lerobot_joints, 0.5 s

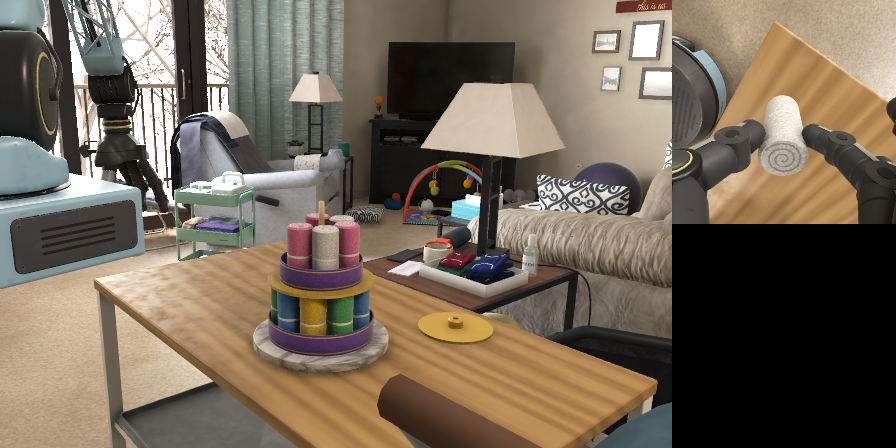R joints -52 41 -7 105 4 36 25, 510 469 161, 1 -4 -100, 94 33 0, 31, tips 0 -28 176, 30 95 176, 0 26 178, -30 95 176. Torso joints 554. Camera -226 -736 473, 75 61 -24, 64 -77 1
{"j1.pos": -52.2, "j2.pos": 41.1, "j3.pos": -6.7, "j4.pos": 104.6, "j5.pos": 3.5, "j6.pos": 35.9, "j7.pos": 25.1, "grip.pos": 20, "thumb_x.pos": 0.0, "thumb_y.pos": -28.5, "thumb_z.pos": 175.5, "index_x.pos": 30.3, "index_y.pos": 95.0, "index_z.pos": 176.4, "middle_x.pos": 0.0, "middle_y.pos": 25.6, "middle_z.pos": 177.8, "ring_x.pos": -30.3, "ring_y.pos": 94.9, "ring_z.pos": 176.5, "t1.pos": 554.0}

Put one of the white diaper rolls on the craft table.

{"j1.pos": -51.6, "j2.pos": 45.8, "j3.pos": -5.9, "j4.pos": 104.2, "j5.pos": 3.9, "j6.pos": 31.2, "j7.pos": 24.9, "grip.pos": 10, "thumb_x.pos": 0.0, "thumb_y.pos": -20.7, "thumb_z.pos": 173.6, "index_x.pos": 30.3, "index_y.pos": 94.6, "index_z.pos": 176.5, "middle_x.pos": 0.0, "middle_y.pos": 10.8, "middle_z.pos": 172.9, "ring_x.pos": -30.3, "ring_y.pos": 95.0, "ring_z.pos": 176.4, "t1.pos": 554.1}
